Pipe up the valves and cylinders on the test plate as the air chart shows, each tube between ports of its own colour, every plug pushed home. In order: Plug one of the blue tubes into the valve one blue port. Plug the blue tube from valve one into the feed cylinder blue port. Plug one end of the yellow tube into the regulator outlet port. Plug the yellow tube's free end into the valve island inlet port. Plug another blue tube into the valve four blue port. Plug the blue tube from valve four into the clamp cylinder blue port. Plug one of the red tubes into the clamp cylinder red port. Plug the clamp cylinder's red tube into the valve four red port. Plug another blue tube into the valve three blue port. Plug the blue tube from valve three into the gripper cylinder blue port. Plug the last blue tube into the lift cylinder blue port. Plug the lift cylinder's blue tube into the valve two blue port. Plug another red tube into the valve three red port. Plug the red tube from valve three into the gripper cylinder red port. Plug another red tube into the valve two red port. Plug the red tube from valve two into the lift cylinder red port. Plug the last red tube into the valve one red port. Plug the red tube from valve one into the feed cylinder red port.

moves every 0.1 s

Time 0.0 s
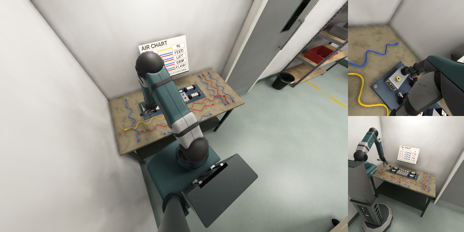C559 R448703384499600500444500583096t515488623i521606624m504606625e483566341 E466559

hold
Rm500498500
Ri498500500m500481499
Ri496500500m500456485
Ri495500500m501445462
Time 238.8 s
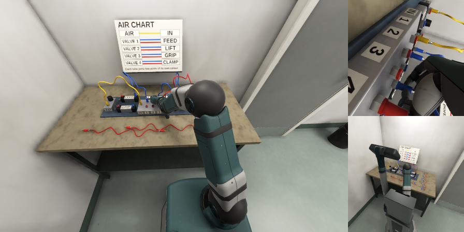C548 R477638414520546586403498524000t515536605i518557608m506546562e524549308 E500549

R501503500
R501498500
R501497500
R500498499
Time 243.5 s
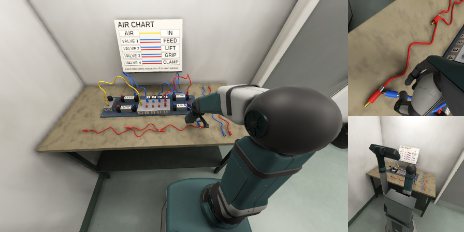C548 R539645366555575537417552518007t518531606i518563608m506543574e545533278 E500549

hold
hold
R506505503506501501500t499495500i499504500
R511511506512502501500
R513514506515503501500
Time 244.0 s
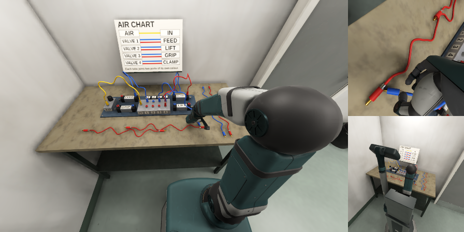C548 R542647368555572542417550524012t517528606i517566608m506544574e545533278 E500549

R512514506513503501500
R508512504509502501500
R505510503
R502505501
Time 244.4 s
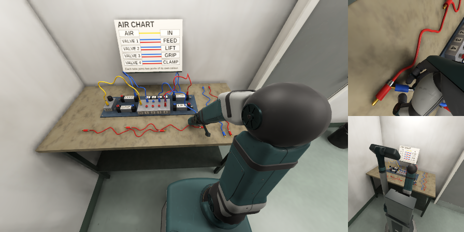C548 R545652370556567549417545533014t517526606i517567608m506544574e545534281 E500549

R501502500
R500500500500500500500
R500500500
Rt501505500i501495500
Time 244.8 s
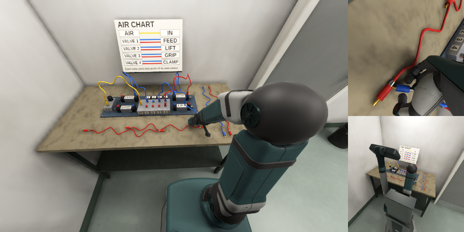C548 R545652370556567549417545533014t517526606i517567608m506544574e545534282 E500549

hold
Ri501495500
Ri500495500
Rt499502500i500495500
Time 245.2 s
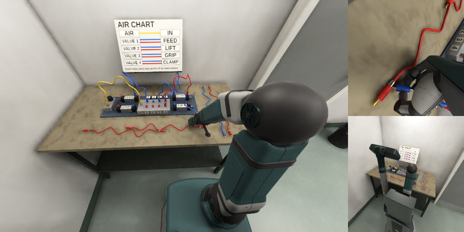C548 R545652370556567549417545533006t518531607i518560608m506543574e545534282 E500549

Rt500502500i501495500
Rt500498499i500499499
Rt501507496i502492495m500500499
Rt502516491i503485490m500500497
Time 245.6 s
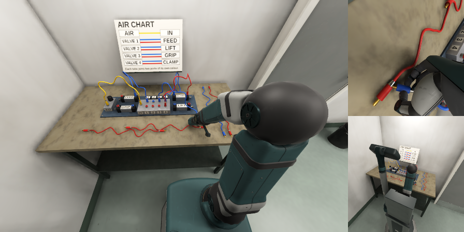C548 R545652370556567549417545533003t518532606i519557606m506544573e545534282 E500549

Rt503522488i504481487
Ri503483489m500500497
Rt503521487i504481488m500500497
Rm500500497
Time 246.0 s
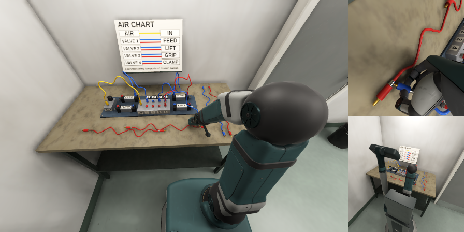C548 R545652370556567549417545532001t518534606i519556607m506544569e545534282 E500549

Rm500500497
Rm500500497
hold
R500500500m500500497
R500494500
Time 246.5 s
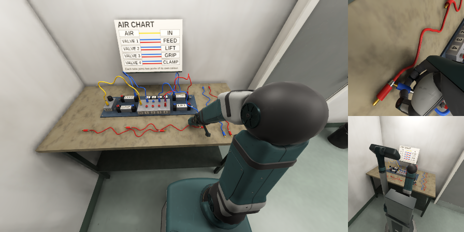C548 R545652370556567549417545532000t518534606i519556607m507544566e545534282 E500549

R500486500
R500478500m500501498
R500475500
R500477500
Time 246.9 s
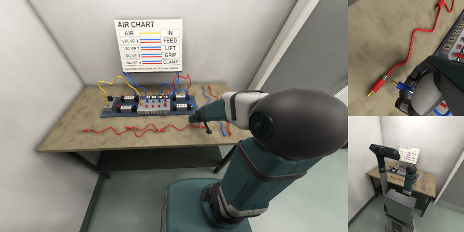C548 R545646370556567549417545532000t519535606i519556607m507544563e546533275 E500549

R501483500
R501491500
hold
hold
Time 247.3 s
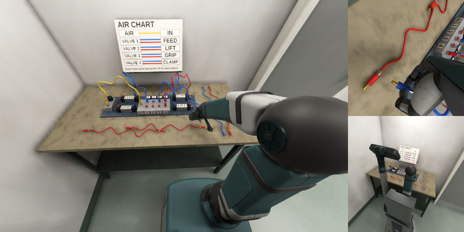C548 R545640370556567549417545533001t519535606i519556607m507545563e546532271 E500549

hold
R493492501501499501500
R484485503502498502500
R469484503503496503500
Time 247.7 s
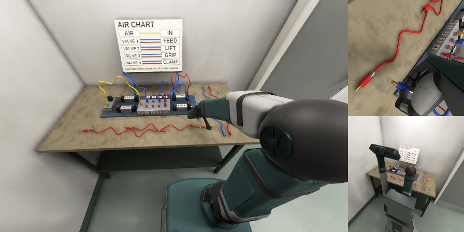C548 R541636371554567551416543532001t519535606i519556607m507545563e546532269 E500549

R456489503503494504500
R446494503504492505500
R442496502504492506500
R440497500504492507500
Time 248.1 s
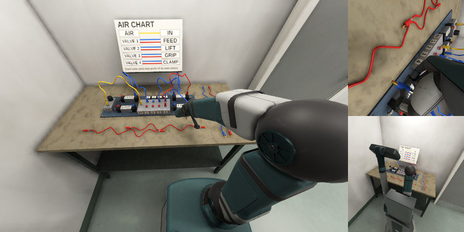C548 R523634372545567559411537526001t519535606i519556607m507545563e545532269 E500549

R439498499504491507500
R439498499504491506500
R439498499504491507500
R439497500503492507500
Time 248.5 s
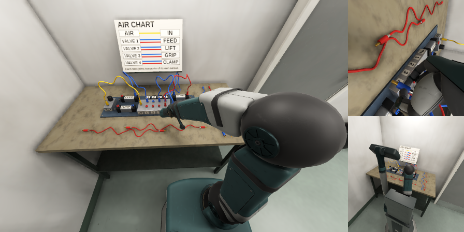C548 R496632373530567568405526516001t519535606i519556607m507545563e541533273 E500549

R439497500503492507500
R439497502503492507500
R439496503504493507500
R440495506504494507500t500520487
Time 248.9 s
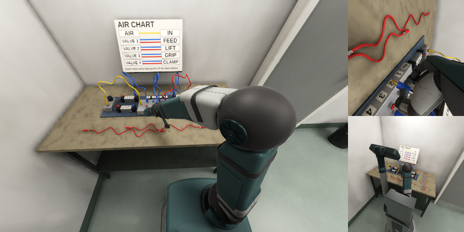C548 R472631375517566573402517507001t520535606i519556607m507545563e534534280 E500549

R441495509504494507500
R442495513503495507500
R443494518504496507500
R447494524504497507500
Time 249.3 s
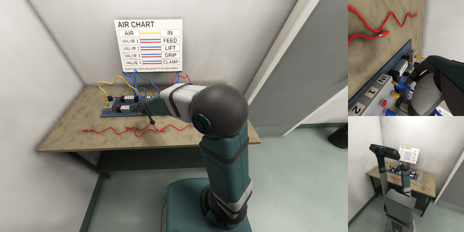C548 R452629381508564576400509502001t519535606i519556607m507545563e524539288 E500549

R451496529504498506500
R459498534504499505500
R467500536504500504500
R477502535504501503500
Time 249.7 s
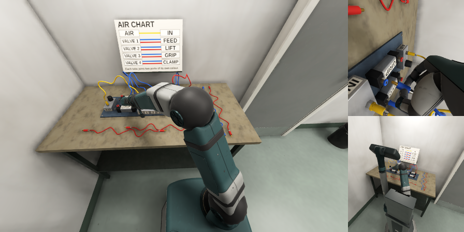C548 R434627396503561579400502502001t519535606i519556607m507545563e514547298 E500549

R485505531503501502500
R491508525502501502500
R496509519502501501500
R499506511501501501500
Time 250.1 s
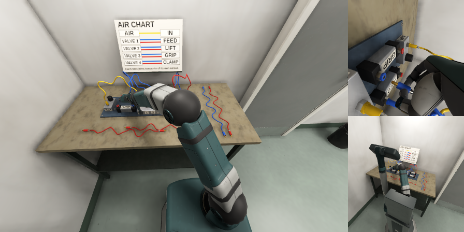C548 R431630406503559581400501504000t519535606i519556607m507545563e509554305 E500549

hold
hold
hold
hold
hold
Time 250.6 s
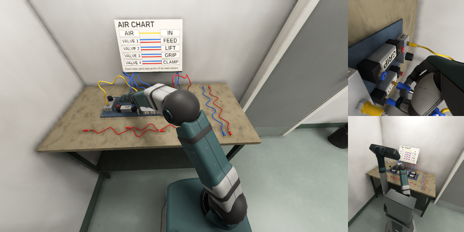C548 R431631406503559581400500504000t518535606i519556607m507545563e509555306 E500549

R499505496500499500500
R498510494
R498512495
R499511497
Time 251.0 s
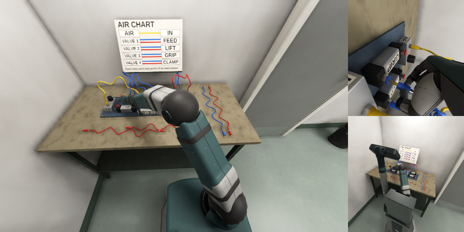C548 R431634404503559581400500503000t518535606i519556607m507545563e508555306 E500549

hold
R500502499
R501502497
R501502496500499500500
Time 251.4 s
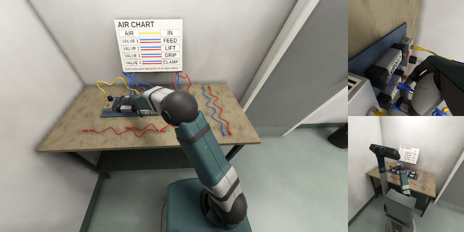C548 R430635404502559581400500503000t518535606i519556607m507545563e508556306 E500549

R501503494
R501503494
R502503495
hold
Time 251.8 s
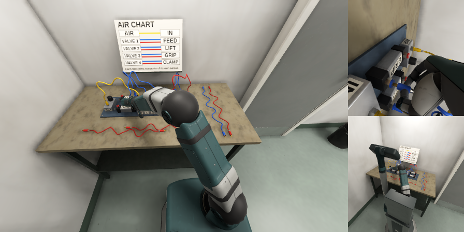C548 R431635403502558581400499503001t517535606i519557608m507545563e508555305 E500549

hold
hold
hold
hold
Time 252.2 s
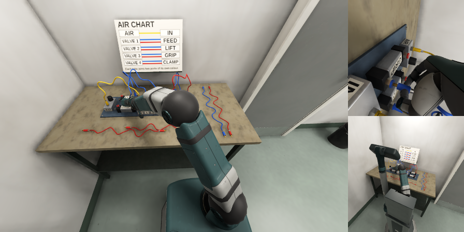C548 R431635402502558581400499503001t517535606i518557608m507545563e508555305 E500549

hold
hold
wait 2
R501508498
R502512497
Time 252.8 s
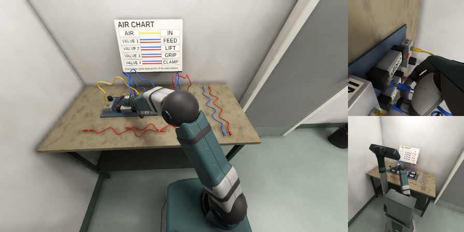C548 R431635402502558581400499503001t517535606i518557608m507545563e508555305 E500549

R502515497
R502516497
R502514498
hold
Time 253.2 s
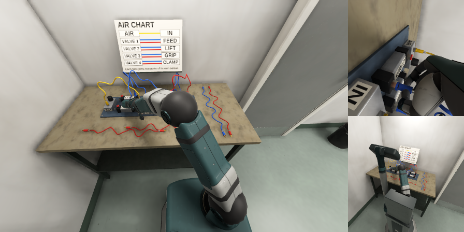C548 R431639402501558581400499503000t515536605i518557608m507545563e507556306 E500549

hold
Rt505519488i505479485
hold
hold
hold
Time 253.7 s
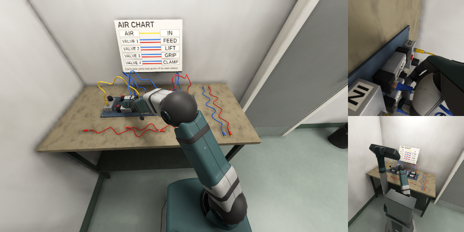C548 R431639402501558581400499503000t515536605i518557608m507545563e507556306 E500549

R501503499
R501498499
hold
R501498499
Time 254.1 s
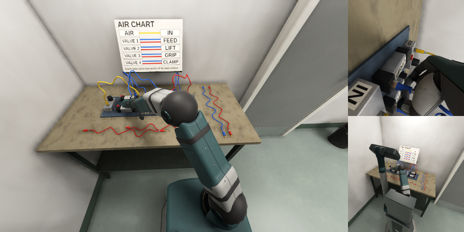C549 R431638402502559581400500502001t516535606i518557608m507545563e508556305 E500549

hold
hold
Rt502511494i503488493
Rt499500500i500499500
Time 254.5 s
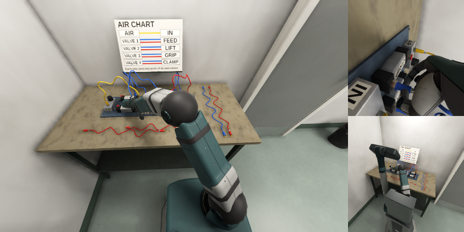C548 R431638402502558581400500502001t517535606i523558610m507545563e508556306 E500549

R501500499t499498500i498502500
Rt499495501i495503499
Rt500492501i498507498m500499503
Rt501493501i498507498m500499506
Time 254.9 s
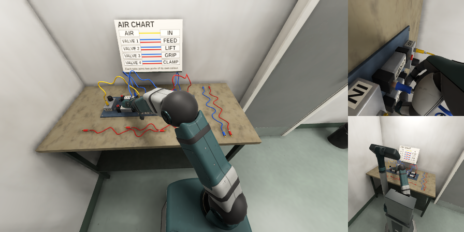C548 R431638402502559581400500502010t516529607i518563608m507544564e508555306 E500549

Rt501498500i499504499
Rm500500506
Ri500499500m500500506
R500500500
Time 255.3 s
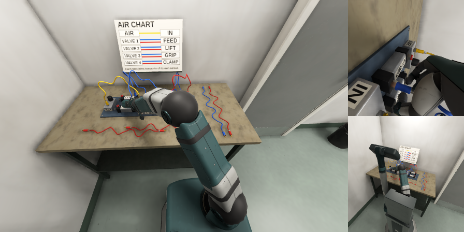C548 R431638402502559581400500502011t517528607i517565608m507543572e508555306 E500549

hold
R500501500m500500503
hold
Rm499500502
Rm499501502
R500499495500499500500t500496500i500504500
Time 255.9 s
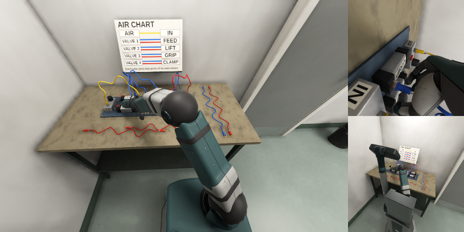C548 R431638401502558581400500502011t517529607i517565608m506543574e508555306 E500549

R500496485500498500500
R499489476500497500500t500496500m500501500
R499482470500497500500i499502500m500500499
R503480470499497501500
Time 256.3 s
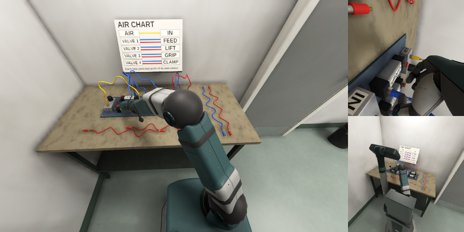C548 R431634393499558581400500499017t517524607i517569608m506544575e510550300 E500549

R510482471499499502500
R522487474497503505500
R537492476495507509500
R550497480494511512500
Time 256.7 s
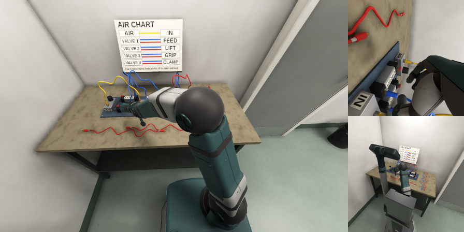C548 R437629383497560580400495500018t517524607i517570608m506544575e519542291 E500549

R557501484493514514500
R560503490492516515500
R562503494491517515500
R563503499491518515500
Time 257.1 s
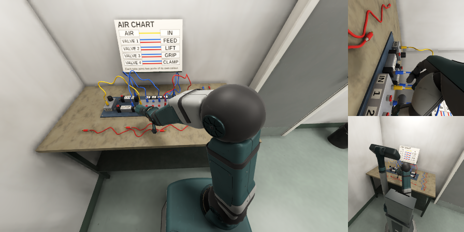C548 R462629376499569573407474524018t517524607i517570608m506544575e530536284 E500549

R564504503491520516500
R564504507491521516500
R564504511491522516500
R563504515491523517500
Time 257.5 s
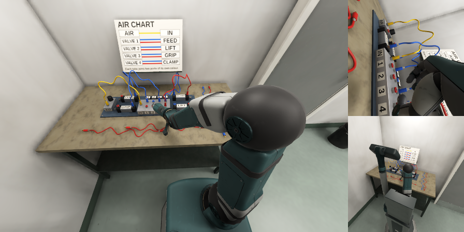C548 R484631376501577564422460549018t517524607i517570608m506544575e538534279 E500549

R563505519491524517500
R562504523492524517500
R562504527493524518500
R561504530493524518500
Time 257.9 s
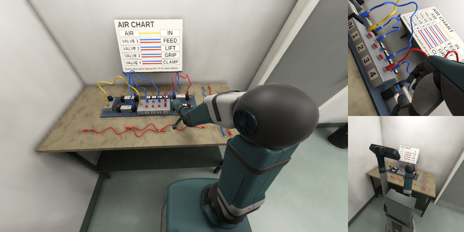C548 R510633384500585553459452577018t517524607i517570608m506544575e542534281 E500549

R559504533493524518500
R557504536493523518500
R555504540494523519500
R553504543495522519500
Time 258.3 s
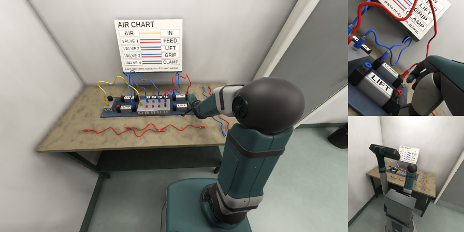C548 R531635398492589545498455589018t517524607i517570608m506544575e545536290 E500549

R551504545495521518500
R548505546495519518500
R545505548496519518500
R542505551496518517500
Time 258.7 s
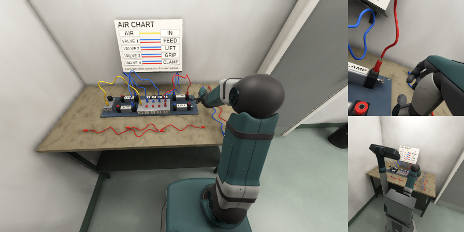C548 R547637414482589542529464589018t517524607i517570608m506544575e549542303 E500549

R539505553496517517500
R536505554497516517500
R533506555497515516500
R530507556497514515500
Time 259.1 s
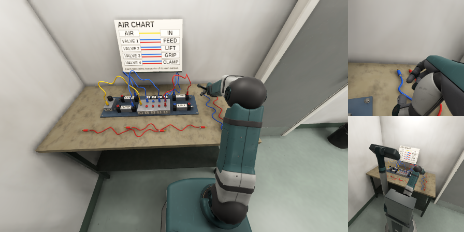C548 R561639438469585542558482579018t517524607i517570608m506544575e554553318 E500549

R526509557497513515500
R522510553498512514500
R518512547498510511500
R512513537499507508500
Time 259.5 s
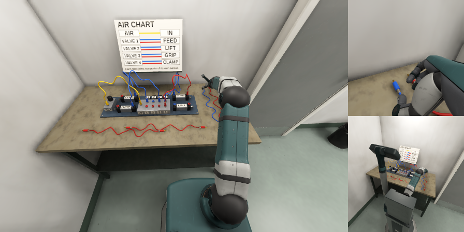C548 R569642459460580544573498569018t517524607i517570608m506544575e558571333 E500549

R507515527500505506500
R504513516
R502507507
hold
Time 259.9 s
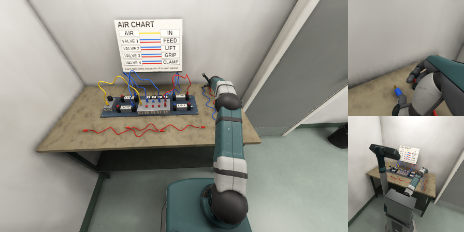C549 R570647467458579546575502566018t517524607i517570608m506544575e559582338 E500549

hold
hold
R500508503
R499516506499499499500
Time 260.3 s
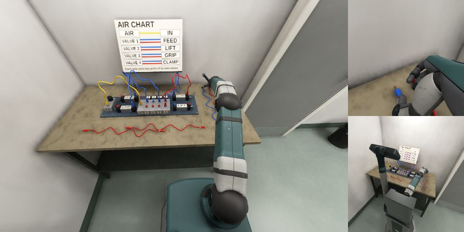C548 R571647467458578546576502566018t517524607i517570608m506544575e559583339 E500549

R498521508
R497519508499498499500
R497516505
R498512503
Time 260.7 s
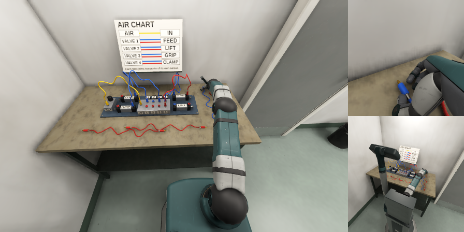C548 R570655470458580544574502567018t517524607i517570608m506544575e559591342 E500549

R500506502
hold
hold
hold
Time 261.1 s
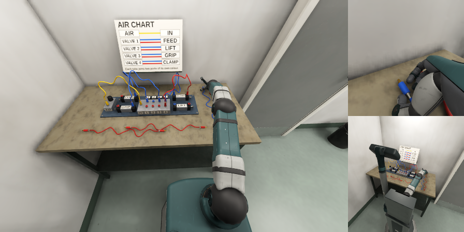C548 R570656471458580544574501567017t517524606i517569607m506544575e559593342 E500549

Rt500505500i500496501
hold
hold
Rt500503500i500495500
